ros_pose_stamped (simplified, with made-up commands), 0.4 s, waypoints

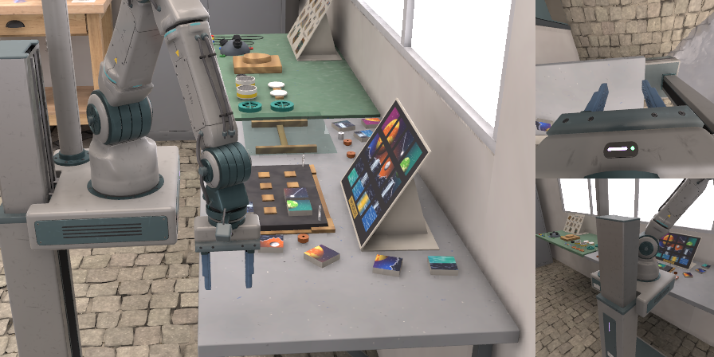R 269 -362 117, 0 0 -100, -100 0 0, 61. Base. Camera 240 -1476 822, 8 91 -41, 100 -9 0
pose: {position: {x: 0.2695, y: -0.3622, z: 0.1172}, orientation: {x: 0.706, y: -0.708, z: 0.000, w: 0.001}}
gripper: {position: 0.0611}
base: {forward: 0.0000, left: 0.0000, turn_left: 0.000}

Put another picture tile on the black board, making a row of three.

pose: {position: {x: 0.2693, y: -0.3620, z: 0.1174}, orientation: {x: 0.706, y: -0.708, z: 0.000, w: 0.001}}
base: {forward: 0.0001, left: 0.0000, turn_left: 0.250}
